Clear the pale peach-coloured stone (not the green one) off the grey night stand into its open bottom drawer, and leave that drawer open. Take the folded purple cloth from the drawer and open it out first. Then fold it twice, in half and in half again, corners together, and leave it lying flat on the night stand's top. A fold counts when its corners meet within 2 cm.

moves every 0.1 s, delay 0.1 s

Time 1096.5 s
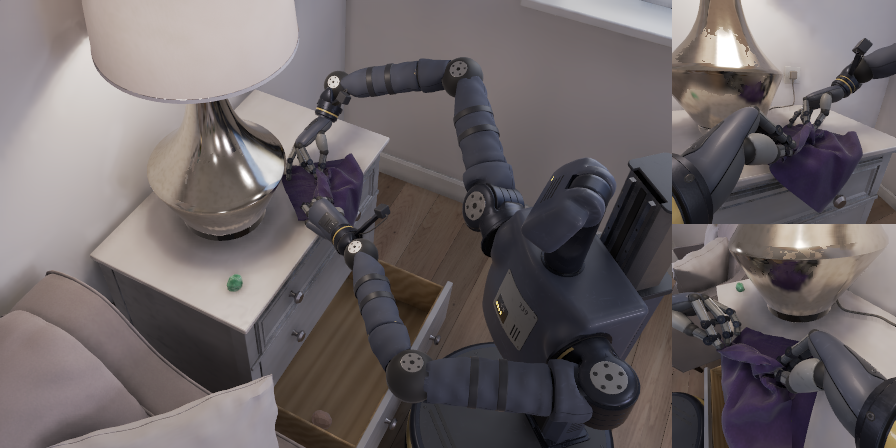C549 R492812560524579444406504466000t518544623i526553627m505544623r489616619l473559608e576753577 L498808529502560580580546463000t514458626i525452625m506448628r487427622l478458551e537787404

Rr498495501
Rr497493502
Rr497492503
Rr497493503
Rr497494503
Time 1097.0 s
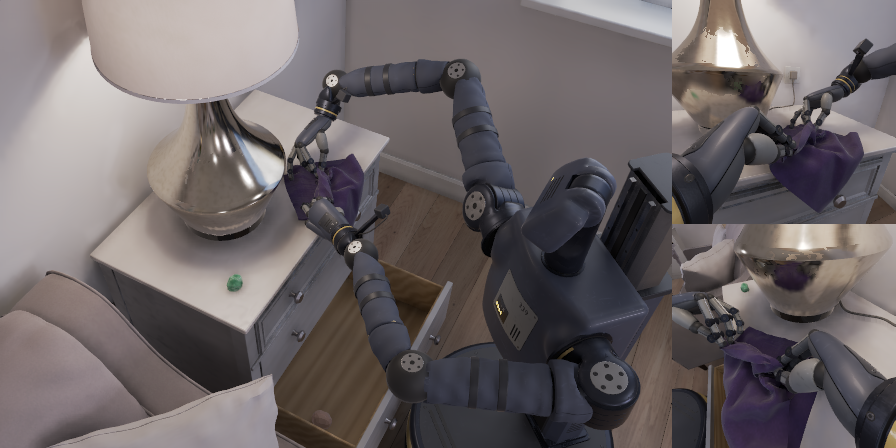C549 R492812561524579444407503464000t518544623i526553627m505544623r487611620l473559608e575754578 L499808529502560580580546463000t514458626i525452625m506448628r487427622l478458551e537787404

Rr497495503
Rr498497502
Rr498499501
Rr499500499
Rr499502498
Rr499504497
Rr499503497
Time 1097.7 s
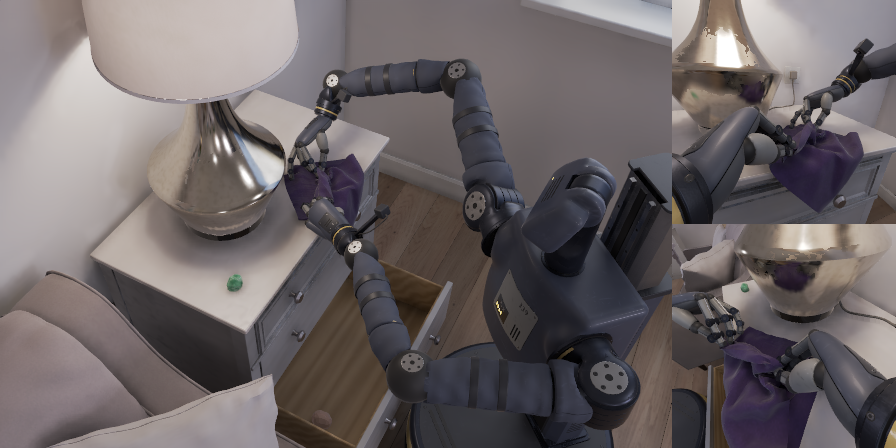C549 R492812561524579444407503464000t518544623i526553627m505544623r487612620l473559608e575754578 L499808529502560580580546463000t514458626i525452625m506448628r487427622l478458551e537787404

R500501500r499503498
Rr500501500
Rr500497503
Rr500495504
hold
